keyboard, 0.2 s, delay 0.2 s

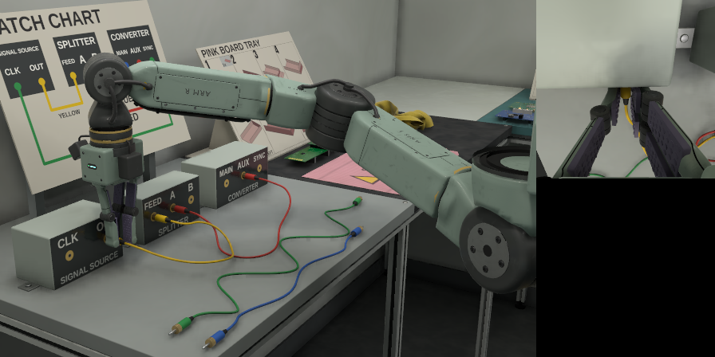R -236 430 1053, 0 100 0, 55 0 84, 12. Camera 489, 0 31 95, 100 0 0

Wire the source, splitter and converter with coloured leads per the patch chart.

> z17
